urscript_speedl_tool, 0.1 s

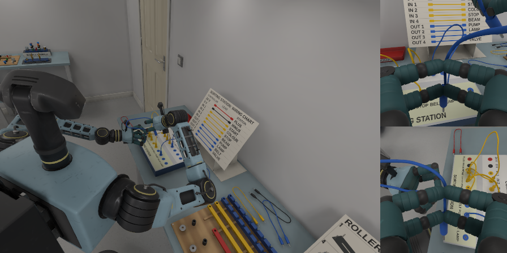R -134 583 806, -56 62 55, 77 15 62, 0, tips 19 -5 109, 19 6 110, -19 6 109, -19 -6 108. L -162 660 826, 93 14 34, 35 0 -94, 0, tips 19 5 109, 19 -6 109, -19 -7 108, -19 6 108. Base. Camera 862, 5 58 81, 100 -9 0

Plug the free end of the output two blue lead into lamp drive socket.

speedl(in_tool([-0.168, 0.197, -0.038, 0.05, 1.05, -0.24]), a=5) # right
rq_move(254) # right
set_thumb([0.000, 0.011, -0.016]) # right
set_index([0.000, -0.011, -0.021]) # right
set_middle([0.000, -0.016, -0.025]) # right
set_ring([0.000, 0.016, -0.021]) # right
speedl(in_tool([-0.041, 0.211, 0.038, 0.31, 0.16, -0.05]), a=5) # left
rq_move(255) # left
set_thumb([0.000, 0.000, 0.000]) # left
set_index([0.000, 0.015, -0.010]) # left
set_middle([0.000, 0.010, -0.012]) # left
set_ring([0.000, -0.010, -0.012]) # left
set_base([0.000, 0.000, 0.00])
